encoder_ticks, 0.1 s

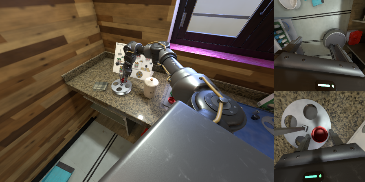R joints 89 40 -102 52 -66 22 -139, 660 -410 70, 15 30 -94, 90 -43 1, 64. L joints -9 125 8 133 -63 23 144, 337 459 241, 0 0 -100, 0 -100 0, 110. Torso joints 730. Base. Head -43 47. Camera 109 -54 602, 50 -47 -73, -68 -73 0
3062,2504,883,2637,1296,2303,470,64,1947,3472,2140,3561,1330,2309,3684,110,730,0,0,2048,1558,2582

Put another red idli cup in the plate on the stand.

3080,2534,904,2659,1282,2299,501,64,1948,3472,2140,3562,1330,2309,3686,110,730,0,0,2048,1559,2582
